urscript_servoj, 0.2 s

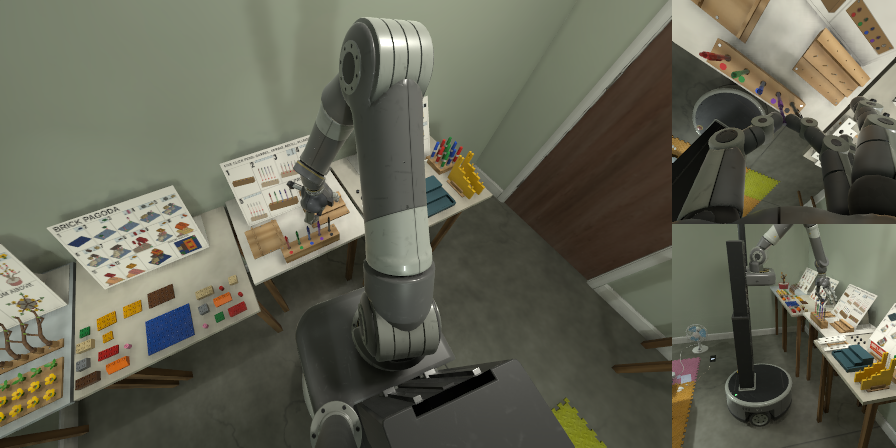R joints 13 37 18 122 -44 24 78, 536 14 993, 11 -3 -99, 67 -74 10, 1, tips 0 -13 176, 30 95 176, 0 11 178, -30 94 176. Torso joints 936. Base. Head -20 58. Camera 5 133 1791, 50 -18 -85, -34 -94 0
servoj([0.2268, 0.6436, 0.3122, 2.1231, -0.7675, 0.4125, 1.3657])
rq_move(254)
set_thumb([0.000, -0.013, 0.176])
set_index([0.030, 0.095, 0.176])
set_middle([0.000, 0.011, 0.178])
set_ring([-0.030, 0.094, 0.176])
set_torso([0.936])
set_base([0.000, 0.000, 0.0000])
set_head([-0.3474, 1.0128])

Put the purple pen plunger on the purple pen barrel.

servoj([0.2208, 0.6487, 0.3054, 2.1224, -0.7697, 0.4055, 1.3724])
rq_move(255)
set_thumb([0.000, -0.008, 0.173])
set_middle([0.000, 0.002, 0.174])
